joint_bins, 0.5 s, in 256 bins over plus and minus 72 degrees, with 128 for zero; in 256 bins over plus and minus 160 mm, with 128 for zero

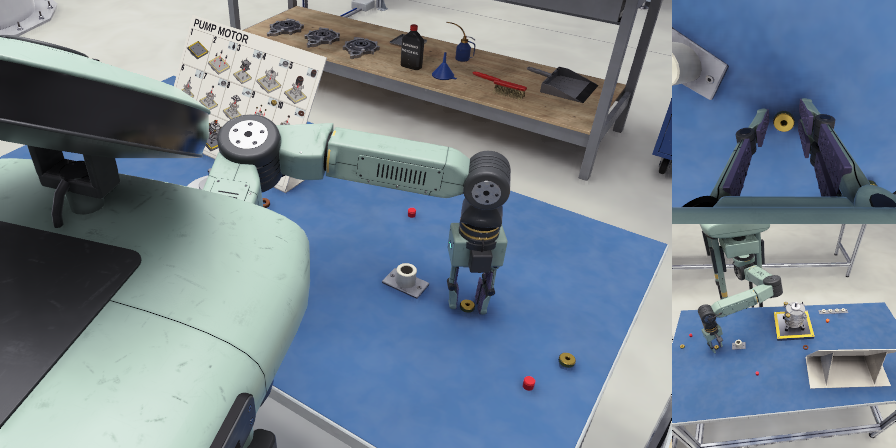R joints -14 106 92 100 74 85 -103, 634 -306 22, 0 0 -100, 30 -95 0, 36. Torso joints 616. Base. Camera -195 -334 796, 76 24 -61, 30 -95 0

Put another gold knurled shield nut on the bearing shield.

128 128 128 128 128 128 128 25 128 128 128 128
